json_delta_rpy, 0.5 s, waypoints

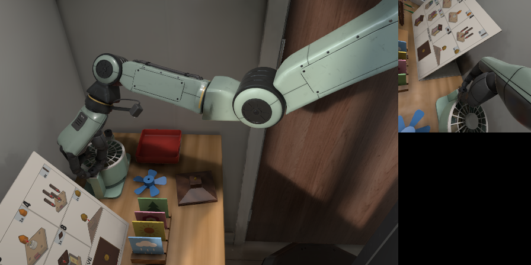R 762 -88 864, 0 -1 -100, 70 72 -1, 6, tips 20 39 148, 21 75 149, 8 54 76, -13 51 67. Base. Camera 468 411 1426, 3 -76 -65, -100 -4 0

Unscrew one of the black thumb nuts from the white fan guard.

{"arm": {"position": {"x": 0.3, "y": 0.9, "z": 2.8}, "rotation": {"roll": -0.1, "pitch": 0.0, "yaw": 4.2}, "grip": 0.00, "thumb": {"thumb_x": 0.7, "thumb_y": 9.4, "thumb_z": -2.5}, "index": {"index_x": 0.9, "index_y": -8.0, "index_z": -2.3}, "middle": {"middle_x": -0.1, "middle_y": -0.8, "middle_z": 0.6}, "ring": {"ring_x": 0.1, "ring_y": -0.8, "ring_z": 0.5}}, "base": {"forward": 0.6, "left": 0.0, "turn_left": 0.0}}
